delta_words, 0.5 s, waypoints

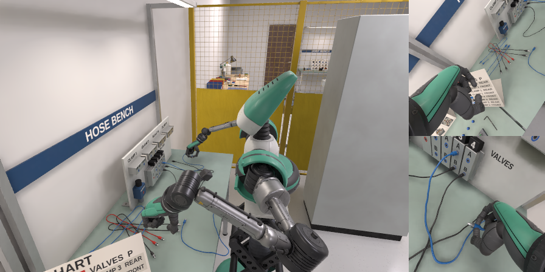R -95 827 1493, 0 98 -21, -100 0 2, 0, tips 17 35 106, 19 56 108, 6 44 64, -10 42 57, -22 41 52. L -117 506 500, 0 100 0, 81 0 -59, 10, tips 17 -29 107, 18 -65 108, 6 -44 74, -10 -40 66, -21 -39 60. Base. Camera 886, 0 40 92, 100 1 0

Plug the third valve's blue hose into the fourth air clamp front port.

R left 4 up 33 away 4 tipnear 3 cw 4 tipright 3t502518489i503481487m500501499r499501500l500500500 L right 0 close 1t500500499i500500500m500500500r499500500l500499500 B500500500
